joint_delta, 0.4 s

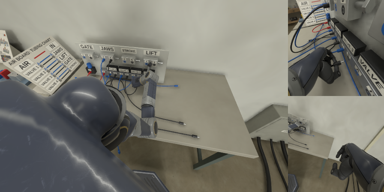R joints 85 85 -43 61 119 -109 -33, 381 -474 1271, 1 45 -90, 82 51 26, 10, tips 17 29 106, 18 64 108, 6 44 74, -10 40 66, -21 39 59. L joints 9 34 36 67 -57 -70 102, 467 586 895, 37 31 -88, 63 -78 0, 2, tips 18 -34 106, 19 -58 108, 7 -45 63, -10 -43 56, -22 -42 51. Torso joints 659. Base. Head 50 50. Camera 83 58 1516, 41 49 -77, 77 -64 0

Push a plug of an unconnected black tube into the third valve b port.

R500500500500500500500499t500501499i500500500m500500500r500500500l500501499 L527527496456489519503498t501491496i502510494m500500500r500500500l501501500 B500500500 E499500
